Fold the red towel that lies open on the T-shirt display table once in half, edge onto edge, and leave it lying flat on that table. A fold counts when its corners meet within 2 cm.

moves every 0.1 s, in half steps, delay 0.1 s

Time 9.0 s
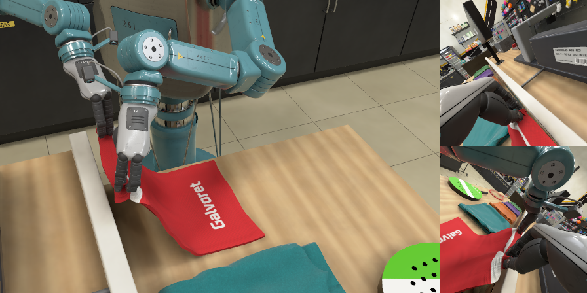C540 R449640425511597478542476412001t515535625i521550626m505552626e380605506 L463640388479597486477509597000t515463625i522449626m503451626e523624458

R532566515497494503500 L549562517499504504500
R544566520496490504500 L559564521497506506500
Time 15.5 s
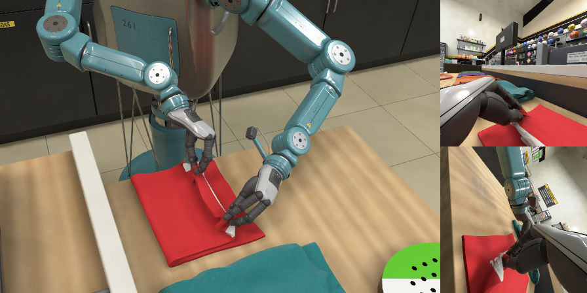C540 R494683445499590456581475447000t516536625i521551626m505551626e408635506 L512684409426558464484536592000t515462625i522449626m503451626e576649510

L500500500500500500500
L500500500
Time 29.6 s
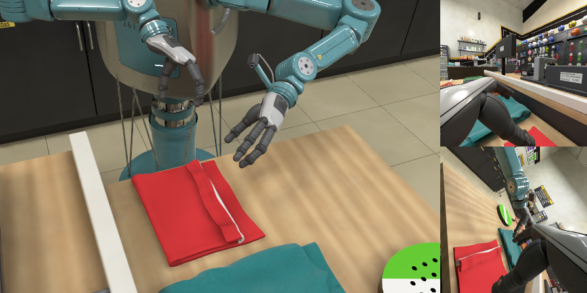C540 R482647462502590457579472446087t516497625i521596625m504601625e389610504 L511648421432565466484532593088t515503624i521401626m504399625e588621517

R504550471508508483500t500510500i500488500m500488500 L475542483518490471500t500489500m500512500e481472432
R504550469508508483500i500490500m500488500 L475542480520488469500t500496500i500507499m500512500
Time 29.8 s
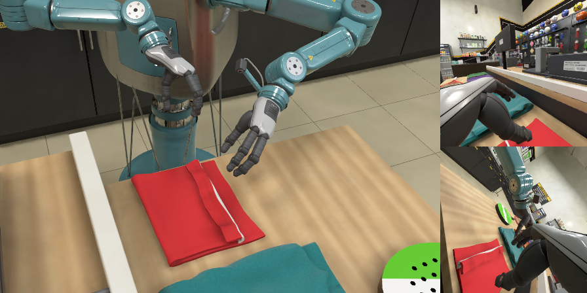C540 R483652459506591460576470443071t516505624i521589625m504593625e389615504 L509653420440574469483527595072t515494625i521408626m504406625e587620510

R503550470509508481500t500507500i500495500m500489500 L475540480521488471500t500496500i501500500m500501500
R504550471509508481500i500497500m500495500 L476540481520490472500t501487499i500506500m500501499
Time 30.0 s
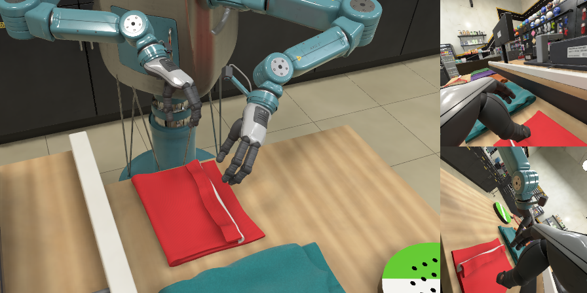C540 R484658456511592462572467439060t516510625i521582625m504586625e389620504 L507658418450582472482522596064t515491625i521411625m504414625e584616502

R504548471506508484500t499500500m499500500 L478540483520490472500t500499500i500502500m500503500
R504548471505508486500t500506500i500494500m500498500 L478540483518488471500t500501500i500504500e440444417
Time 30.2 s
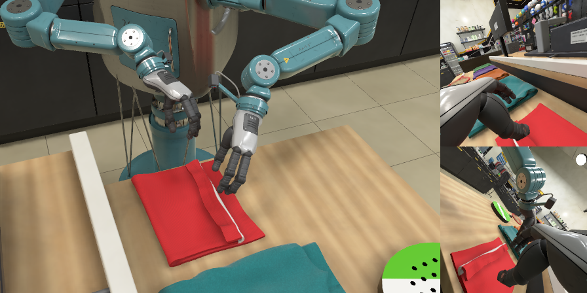C540 R484663453516592465568464436055t516512625i521581625m504582625e389625505 L505662416459588477480516597057t515485624i521412626m504412625e580611494

R504548471505506488500t500501500i500499500 L475546480518488471500t500503500i500501500m500501500
R504548471504504490500t500505500i500497500 L472552477520490472500t500502500i500504500m500501500
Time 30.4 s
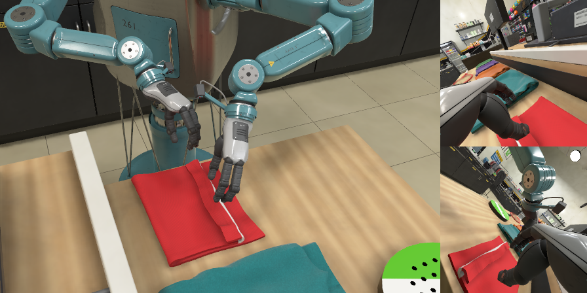C540 R485668450519592466564462433051t515514625i521578625m504582625e390630506 L503667414470594481477512597058t515488625i521414626m504416625e574605485

R506546473504504490500t500498500i500502500 L472560477518490474500i500503500m500501500e401458424
R506542476504504490500 L473558479517490475500e396464430
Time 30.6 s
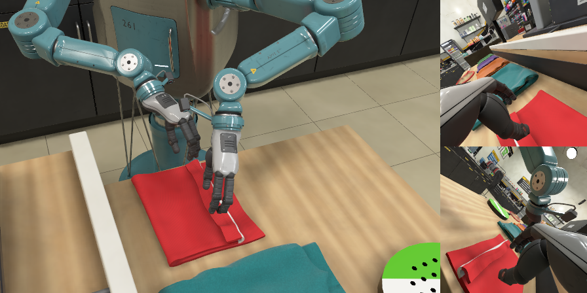C540 R485673447522592467562461432049t515515625i521578625m504581625e392634506 L500673412480597488475507597057t515488624i521416626m504416625e565600476

R502532480503504494500t500498500 L478548483514492478500e412484451
R501522484501504496500 L482536487510494482500
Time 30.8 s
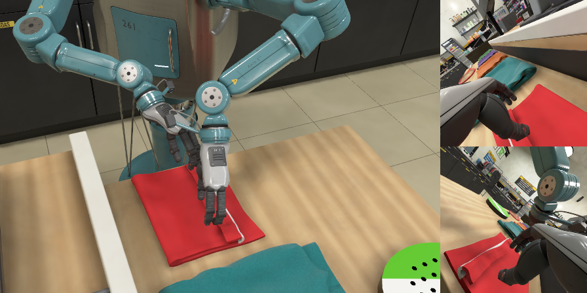C540 R486678444525592469560460430051t515514625i521579625m504580625e394637507 L498679410490599493472504596057t515489624i521417626m504417625e554596469

R502512491 L490518493
L496506499503500497500
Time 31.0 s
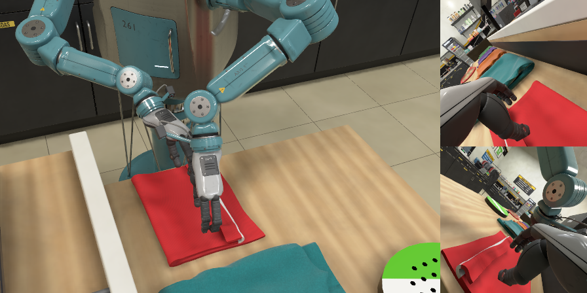C540 R486680443525591469558460429052t515514625i521580625m504580625e395639508 L496683409495600496470502595057t515489624i521417626m504417625e546596465

L500500500
L500500500500500500500
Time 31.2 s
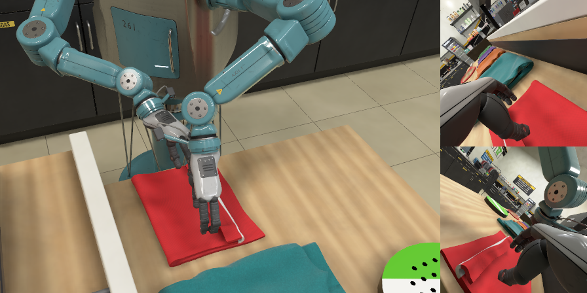C540 R486680443526591469558459429052t515514625i521580625m504580625e395639508 L496683409496600497470501595057t515489624i521417626m504417625e545596464

hold
hold
R503514500 L503514500
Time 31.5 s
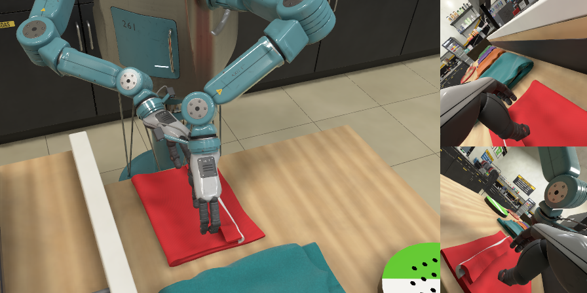C540 R486680443526591469558459429052t515514625i521580625m504580625e395639508 L496683409496600497470502595057t515489624i521417626m504417625e545596464

R504530501 L504530501
R507534504 L506534503
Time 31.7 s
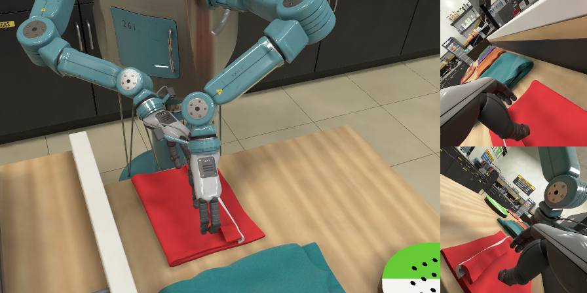C540 R486681443526591468558459430052t515514625i521580625m504580625e395640508 L496684409496600497470502595057t515489624i521417626m504417625e545596464

R509528505 L507526504
R513516506 L513516506
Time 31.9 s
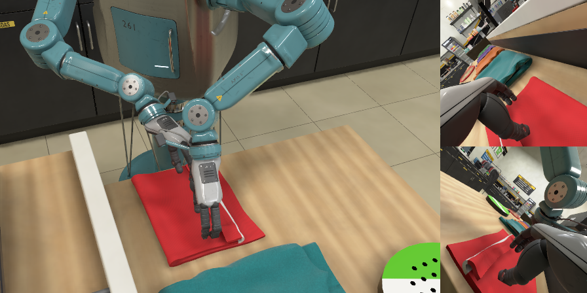C540 R487685443526591469558459429052t515514625i521580625m504580625e397642509 L497688409496600497470502595057t515489624i521417626m504417625e544598463

R519506509 L519506509e509496505
R526502513 L526502513e513484509
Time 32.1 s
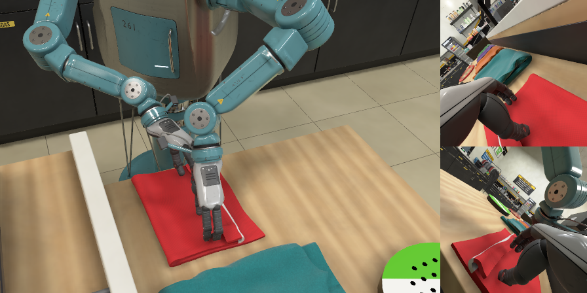C540 R488687444526591469558459429052t515514625i521580625m504580625e398644509 L498690410496600497470502595057t515489624i521417626m504417625e545599464

R530500514 L530500514e519486512
R532500515 L533500517
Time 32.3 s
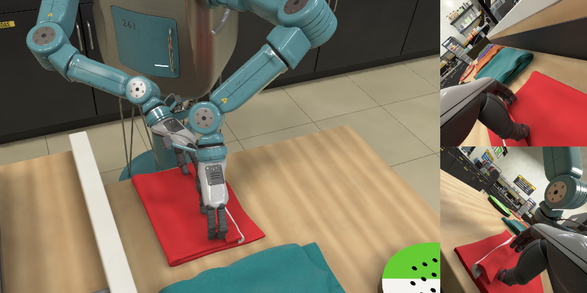C540 R491687445526591468558459430052t515514625i521580625m504580625e400644510 L501690411496600497470502595057t515489624i521417626m504417625e546598465

R535496515 L535496515
R538488518 L538488518
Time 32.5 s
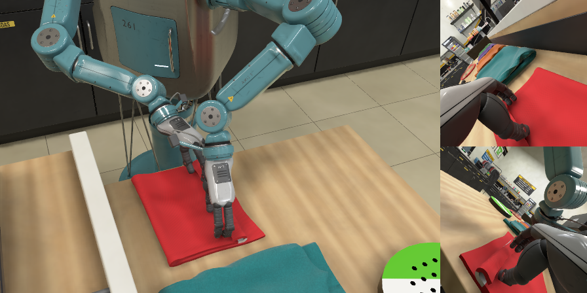C540 R495687446526591469558459429052t515514625i521580625m504580625e403645510 L504690412496600497470502595057t515489624i521417626m504417625e549597466

R536480517 L536480517
R535470518 L535470515
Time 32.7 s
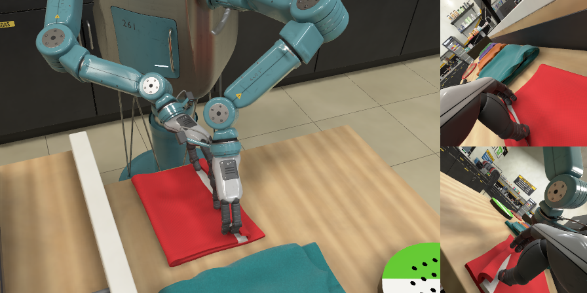C540 R498686448525591469558460429052t515514625i521580625m504580625e405645510 L508689414496600497470502595057t515489624i521417626m504417625e554597469

R533460517 L532460515
R528446514 L528446514
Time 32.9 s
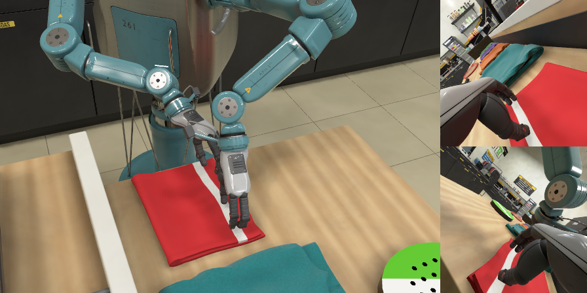C540 R502683450525591469558460429052t515514625i521580625m504580625e408644510 L512686416496600497470502595057t515489624i521417626m504417625e558596472

R519434509 L520434510
R503422508e495466488 L509424508
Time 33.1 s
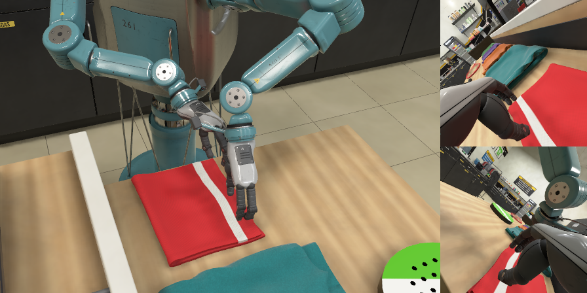C540 R505677451525591468558459429052t515514625i521580625m504580625e410641509 L515680418495600497470502595057t515489624i521417626m504417625e563595476

R488414508e479450481 L496416507
R471412511e461430478 L488410511
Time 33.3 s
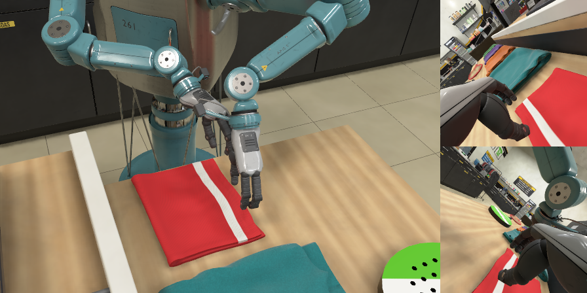C540 R506669452526591468558459430052t515514625i521580625m504580625e410637507 L516672418495600497470502595057t515489624i521417626m504417625e567593480

R463412518e449414479 L481408515
R457416523e447408484 L478412518
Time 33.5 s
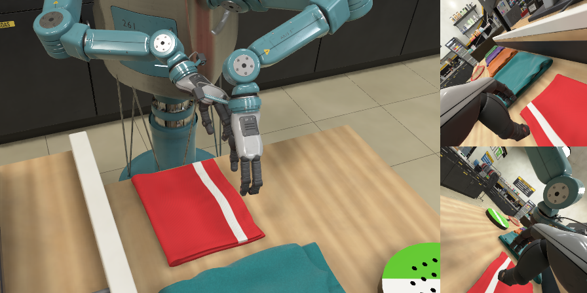C540 R503660454526591468558459430052t515514625i521580625m504580625e406630505 L515663420496600497470502595057t515489624i521417626m504417625e568591483

R456426528e447416493 L478422521
R463444523e457442499 L481438518
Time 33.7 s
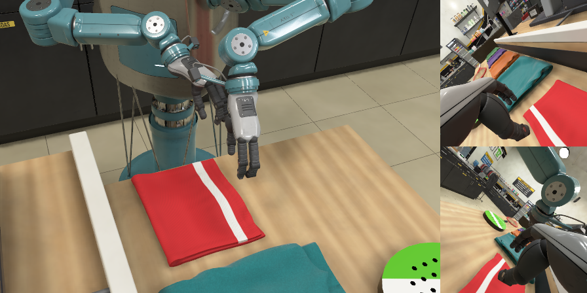C540 R499651456526591468558459430052t515514625i521580625m504580625e400621503 L513653422495600497470502595057t515489624i521417626m504417625e569588485

R474462517e472458501 L485456514
R488480508e486474501 L492478506
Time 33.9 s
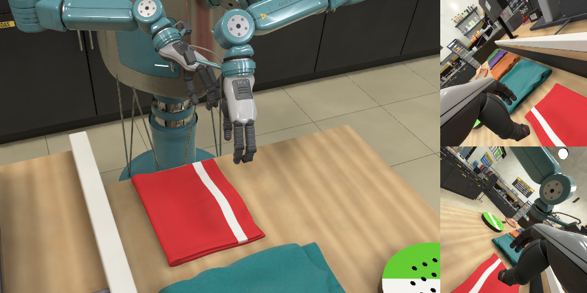C540 R495644459526591468558459430052t515514625i521580625m504580625e395614503 L511646424496600497470502595057t515489624i521417626m504417625e568585486

Re494488500
L500500500
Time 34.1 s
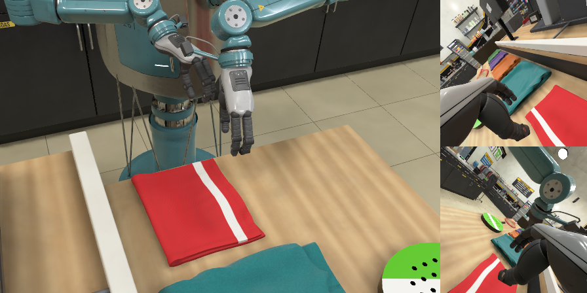C540 R493642460526591468558459429052t515514625i521580625m504580625e394611503 L510643425496600497470502595057t515489624i521417626m504417625e568583486

hold
hold
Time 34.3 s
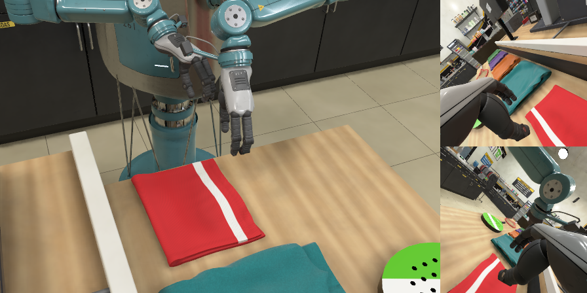C540 R493642460526591469558459429052t515514625i521580625m504580625e394610503 L510643425496600497470502595057t515489624i521417626m504417625e568583486

hold
hold
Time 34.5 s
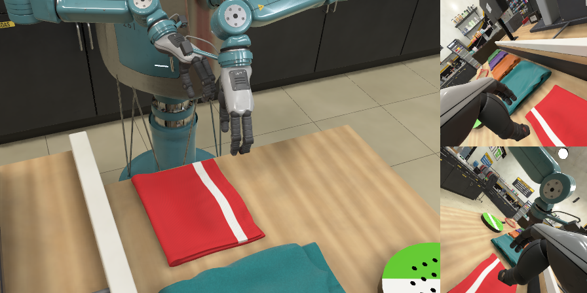C540 R493642460526591469558459429052t515514625i521580625m504580625e394610503 L510643425496600497470502595057t515489624i521417626m504417625e568583486

hold
hold
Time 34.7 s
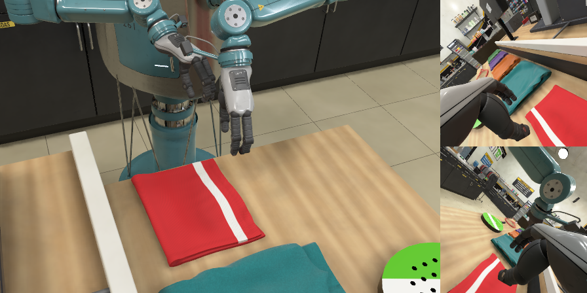C540 R493642460526591469558460429052t515514625i521580625m504580625e394610503 L510643425496600497470502595057t515489624i521417626m504417625e568583486

hold
hold
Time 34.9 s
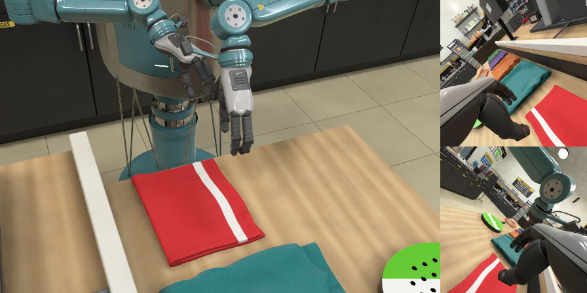C540 R493642460526591469558459429052t515514625i521580625m504580625e394610503 L510643425496600497470502595057t515489624i521417626m504417625e568583486

done
